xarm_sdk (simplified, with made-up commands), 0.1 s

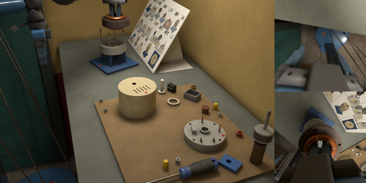R 481 242 1060, -1 -1 -100, 89 -45 0, 16. L 162 212 944, 0 0 -100, 0 -100 0, 94. Base. Camera 252 -916 1406, 23 83 -51, 96 -27 -1
right.set_servo_cartesian([480.8, 242.4, 1060.4, -179.9, 0.6, 63.2])
right.set_gripper_position(140)
left.set_servo_cartesian([161.9, 212.1, 944.3, 180.0, 0.1, 0.0])
left.set_gripper_position(850)
base.move(0.0, 0.0, 0.0)

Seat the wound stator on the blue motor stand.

right.set_servo_cartesian([466.9, 255.7, 1062.1, -179.8, 0.1, 65.7])
right.set_gripper_position(362)
left.set_servo_cartesian([160.8, 211.1, 944.7, 180.0, 0.0, 0.0])
base.move(-0.1, -0.2, 0.0)
